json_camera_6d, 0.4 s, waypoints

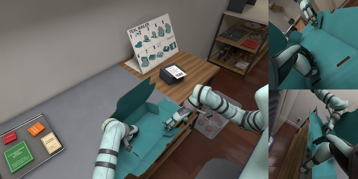R 204 178 827, 0 73 68, -95 22 -24, 81, tips 13 -10 103, 18 82 106, 3 90 105. L -7 236 811, 0 74 68, -63 52 -57, 3, tips 15 -28 89, 15 -50 89, 6 -37 57. Base. Camera 1575, 0 -73 -68
{"right": {"position": [0.204, 0.178, 0.827], "rotation": [0.324, 0.646, -0.691, -0.946, 0.218, -0.239], "gripper": 0.081, "thumb": [0.013, -0.010, 0.103], "index": [0.018, 0.082, 0.106], "middle": [0.003, 0.090, 0.105]}, "left": {"position": [-0.007, 0.236, 0.811], "rotation": [0.776, 0.428, -0.464, -0.631, 0.522, -0.574], "gripper": 0.003, "thumb": [0.015, -0.028, 0.089], "index": [0.015, -0.050, 0.089], "middle": [0.006, -0.037, 0.057]}, "base": [0.000, 0.000, 0.000]}

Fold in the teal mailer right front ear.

{"right": {"position": [0.196, 0.156, 0.850], "rotation": [0.480, 0.600, -0.640, -0.877, 0.328, -0.351], "gripper": 0.080, "thumb": [0.014, -0.010, 0.103], "index": [0.018, 0.075, 0.107], "middle": [0.003, 0.089, 0.105]}, "left": {"position": [-0.008, 0.241, 0.814], "rotation": [0.775, 0.428, -0.465, -0.632, 0.517, -0.578], "gripper": 0.002, "thumb": [0.015, -0.029, 0.089], "index": [0.015, -0.051, 0.091], "middle": [0.006, -0.037, 0.057]}, "base": [0.000, 0.000, 0.000]}
